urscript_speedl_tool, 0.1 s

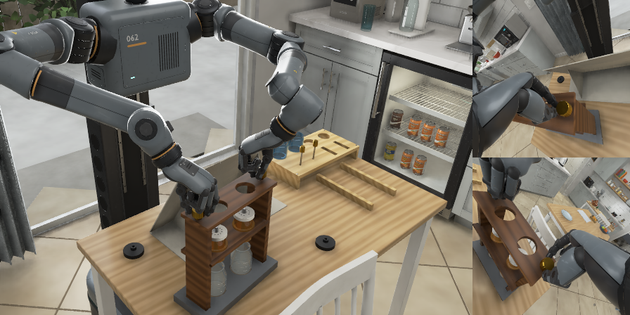R -63 629 832, -1 100 0, 96 1 -29, 13, tips 17 26 123, 25 66 124, 6 45 64, -14 43 56. L 68 631 993, 1 100 -3, 99 -2 -12, 0, tips 15 -38 123, 24 -52 125, 6 -44 75, -13 -40 67. Base. Camera 937, 2 51 86, 100 -3 0

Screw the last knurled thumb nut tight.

speedl(in_tool([0.000, 0.000, 0.000, 0.00, 0.00, 0.00]), a=5) # right
rq_move(255) # right
set_thumb([0.000, 0.000, 0.000]) # right
set_index([0.000, 0.000, 0.000]) # right
set_middle([0.000, 0.000, 0.000]) # right
set_ring([0.000, 0.000, 0.000]) # right
speedl(in_tool([0.000, 0.000, 0.000, 0.00, 0.00, 0.00]), a=5) # left
rq_move(255) # left
set_thumb([0.001, -0.026, -0.009]) # left
set_index([-0.007, 0.041, -0.015]) # left
set_middle([0.000, 0.000, 0.000]) # left
set_ring([0.000, 0.000, 0.000]) # left
set_base([0.000, 0.000, 0.00])
